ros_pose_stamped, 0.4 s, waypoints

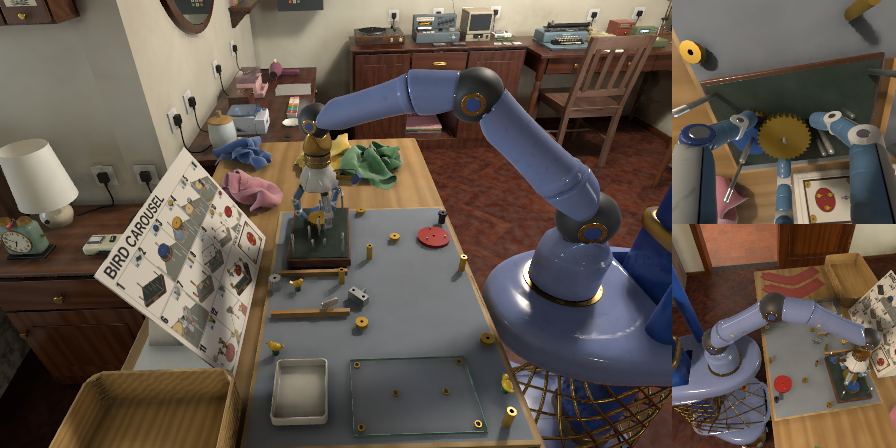R 596 -185 70, 0 -1 -100, 64 77 -1, 68, tips 0 -43 147, 35 21 147, -37 22 147. Base. Camera 554 653 648, 0 -81 -58, -100 1 -3
pose: {position: {x: 0.5956, y: -0.1848, z: 0.0701}, orientation: {x: 0.338, y: 0.941, z: -0.005, w: 0.002}}
gripper: {position: 0.0685}
thumb: {thumb_x: 0.0000, thumb_y: -0.0429, thumb_z: 0.1470}
index: {index_x: 0.0349, index_y: 0.0208, index_z: 0.1466}
middle: {middle_x: -0.0374, middle_y: 0.0218, middle_z: 0.1469}
base: {forward: 0.0000, left: 0.0000, turn_left: 0.000}

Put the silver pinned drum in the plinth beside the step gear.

pose: {position: {x: 0.5956, y: -0.1848, z: 0.0951}, orientation: {x: 0.336, y: 0.942, z: -0.004, w: 0.002}}
gripper: {position: 0.0677}
thumb: {thumb_x: 0.0000, thumb_y: -0.0422, thumb_z: 0.1470}
index: {index_x: 0.0359, index_y: 0.0215, index_z: 0.1466}
middle: {middle_x: -0.0357, middle_y: 0.0204, middle_z: 0.1470}
base: {forward: 0.0003, left: -0.0001, turn_left: 0.000}
